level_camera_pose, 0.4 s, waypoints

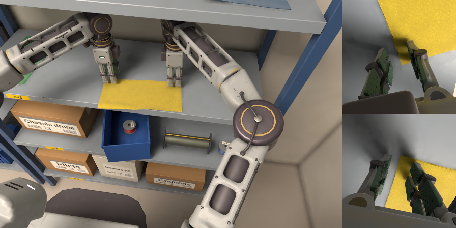R 29 623 670, 2 100 3, -5 3 -100, 38. L -216 624 683, 0 100 3, -7 3 -100, 39. Camera 1032, 2 78 62, 100 -3 0
R507656417502600503495503400038 L446656421500600503493503400039

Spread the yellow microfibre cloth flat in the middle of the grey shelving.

R507659417501600503496503400038 L446659421500600503493503400039
